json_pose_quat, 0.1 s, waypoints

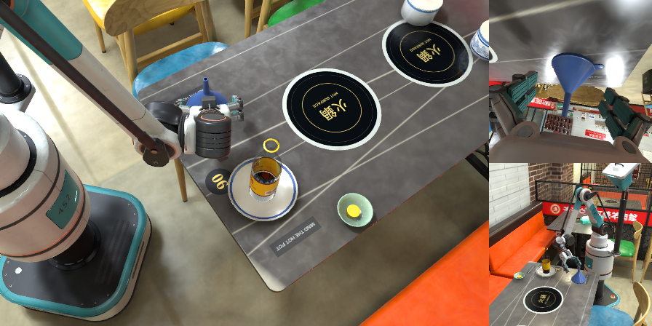R 464 255 78, -22 71 -67, -96 -29 0, 120. Camera 625 -322 918, -5 46 -88, 98 18 4
{"arm": {"position": [0.464, 0.255, 0.078], "rotation": [0.242, -0.733, 0.543, 0.330], "gripper": 0.120}}

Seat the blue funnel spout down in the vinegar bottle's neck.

{"arm": {"position": [0.460, 0.266, 0.068], "rotation": [0.243, -0.735, 0.539, 0.333]}}
